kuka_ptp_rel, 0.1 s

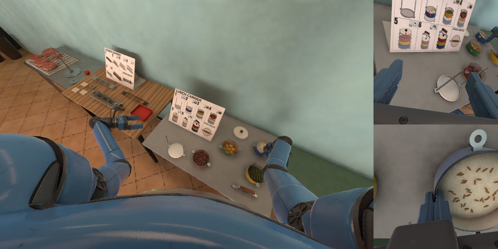R joints 36 29 44 0 -74 -116, 486 -514 864, -1 1 -100, 98 -19 -1, 4. L joints 46 19 78 66 -108 110, 508 378 1087, 44 -79 -43, -75 -58 31, 94. Torso joints 845. Base. Camera 100 9 1758, 54 7 -84, 14 -99 0

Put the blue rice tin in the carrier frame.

R: PTP_REL {A1 0.01, A2 -0.54, A3 1.65, A4 0.00, A5 -1.10, A6 -0.01}
R: GRIP(0.0)
